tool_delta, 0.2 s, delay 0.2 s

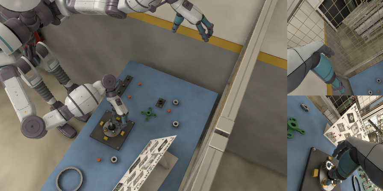R -160 1376 709, -20 91 -35, 67 -13 -73, 49, tips 22 21 153, 34 90 155, 9 89 155. L 187 789 820, 15 98 10, -90 10 43, 119, tips 21 14 152, 30 -130 154, 6 -130 154. Camera 1458, -1 84 54, 100 1 0

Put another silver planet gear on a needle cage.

R447543478504509503505t500499500i500505500m500507500 L500500500
